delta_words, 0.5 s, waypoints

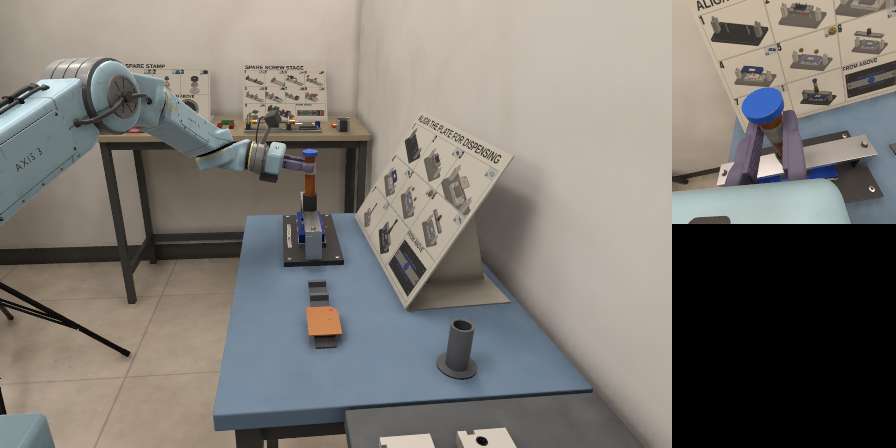R -53 264 933, 98 18 3, 3 0 -100, 21. Camera 436, 1 39 92, 100 -2 0

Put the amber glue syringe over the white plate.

R down 13 close 21
